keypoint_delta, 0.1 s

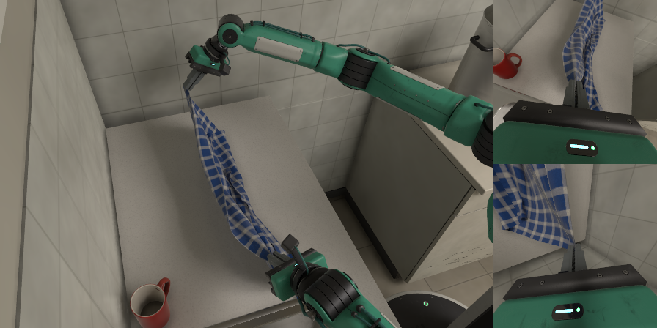R -165 722 949, -61 79 -11, -68 -59 -44, 3. L 67 773 410, -39 63 67, 87 0 50, 3. Camera 973, 1 75 66, 100 -1 0

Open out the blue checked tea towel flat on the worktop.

R500465498489493506484484505 L484460492502497505494497500
